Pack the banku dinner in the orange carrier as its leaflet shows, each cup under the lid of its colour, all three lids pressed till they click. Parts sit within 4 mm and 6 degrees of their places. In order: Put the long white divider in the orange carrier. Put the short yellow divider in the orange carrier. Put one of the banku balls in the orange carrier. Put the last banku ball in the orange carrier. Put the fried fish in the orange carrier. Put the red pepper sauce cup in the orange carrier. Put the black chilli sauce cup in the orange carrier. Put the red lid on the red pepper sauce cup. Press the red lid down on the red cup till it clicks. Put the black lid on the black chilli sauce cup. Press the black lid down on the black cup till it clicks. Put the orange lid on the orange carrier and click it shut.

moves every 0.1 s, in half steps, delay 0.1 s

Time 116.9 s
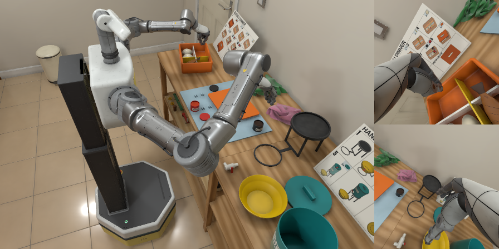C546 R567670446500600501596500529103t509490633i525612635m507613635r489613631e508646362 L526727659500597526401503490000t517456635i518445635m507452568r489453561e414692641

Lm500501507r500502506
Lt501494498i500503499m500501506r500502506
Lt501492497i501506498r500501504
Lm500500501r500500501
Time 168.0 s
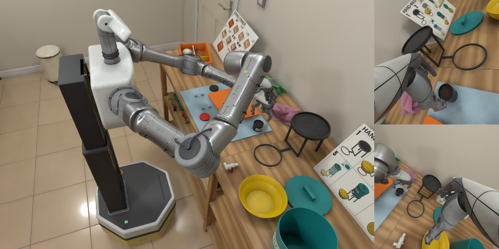C546 R567670445500600501596500529103t509490633i525612635m507613635r489613631e509646362 L597741497499600502412498548046t512492634i516407636m507453580r489457571e504704560

hold
L497500502
hold
L497500500
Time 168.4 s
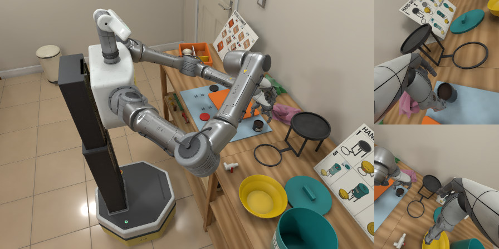C546 R567670446500600501596500529103t509490633i525612635m507613635r489613631e509646362 L597744497499600501412499548046t512492634i516407636m507453580r489457571e504705560

L500514503
L504528505
L504534505
L501534502
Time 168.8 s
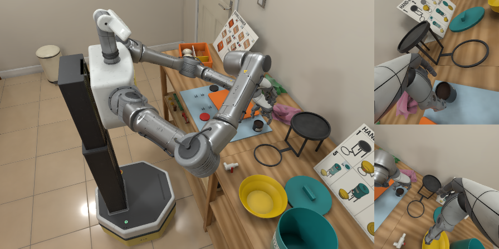C546 R567670446500600501596500529103t509490633i525612635m507613635r489613631e508646362 L598748497499600501412499548046t512492634i516407636m507453580r489457571e503707559

L498532501
L497526500
L497514502
L497502502497500500500
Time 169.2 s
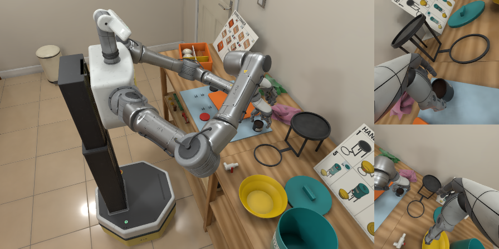C546 R567670445500600501596500529103t509490633i525612635m507613635r489613631e508646362 L599755497499600501412499548046t512492634i516407636m507453580r489457571e502709557

hold
hold
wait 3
L495498504
hold
